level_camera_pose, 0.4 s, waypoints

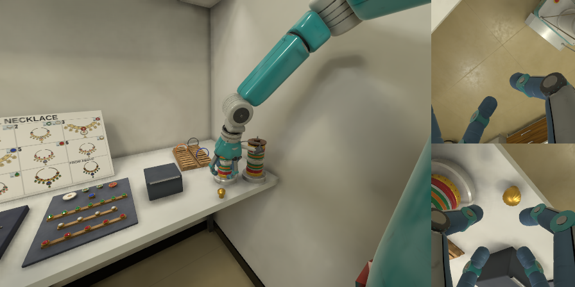R 27 278 487, -13 96 24, -84 2 -54, 51, tips 0 -34 123, 30 0 122, 0 30 122, -30 0 122. L -462 -64 -39, 0 100 0, 81 0 59, 23, tips 0 18 123, 96 0 109, 0 -18 123, -96 0 109. Base. Head -46 21. Camera 1194, 0 36 93, 100 0 0
R507569372487596524416502446051t500500500i500500500m500500500r500500500 L385484240500600500581500559023t500500500i500500500m500500500r500500500 B500500500 E500500

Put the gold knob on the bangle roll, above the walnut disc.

R505573373499600502417500444050t500501500i502500500m500502500r498500500 L384484240500600500581500559024r501500501
